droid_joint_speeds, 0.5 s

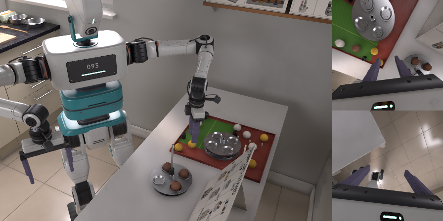R joints 112 56 -115 115 -82 79 -124, 409 -251 938, 0 0 -100, 1 -100 0, 128. L joints 106 72 -113 112 -87 80 111, 403 349 906, 0 -3 -100, 95 -31 1, 54. Torso joints 366. Base. Camera 1292 -235 1758, -74 37 -56, 44 90 2

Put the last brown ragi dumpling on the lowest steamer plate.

[0.00, 0.00, 0.00, 0.00, 0.00, 0.00, 0.00, 0.00, -0.04, 0.85, 0.00, 0.63, -0.52, 0.18, -0.41, 0.58, 0.000, 0.000, 0.000, 0.000]
